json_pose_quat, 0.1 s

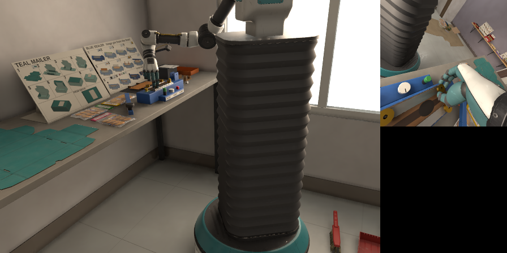R 412 -355 865, 1 1 -100, -5 100 1, 17, tips 14 30 124, 24 63 126, 6 61 125, -9 41 58, -22 42 52. Base. Camera 397 1229 1277, -9 -92 -38, -99 12 -5
{"arm": {"position": [0.412, -0.355, 0.865], "rotation": [0.003, -0.024, 1.000, 0.003], "gripper": 0.017, "thumb": [0.014, 0.030, 0.124], "index": [0.024, 0.063, 0.126], "middle": [0.006, 0.061, 0.125], "ring": [-0.009, 0.041, 0.058], "little": [-0.022, 0.042, 0.052]}, "base": [0.000, 0.000, 0.000]}

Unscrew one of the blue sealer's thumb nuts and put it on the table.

{"arm": {"position": [0.411, -0.355, 0.866], "rotation": [-0.002, -0.071, 0.997, 0.002], "gripper": 0.021, "thumb": [0.014, 0.028, 0.124], "index": [0.024, 0.065, 0.125], "middle": [0.006, 0.064, 0.125], "little": [-0.022, 0.042, 0.053]}}
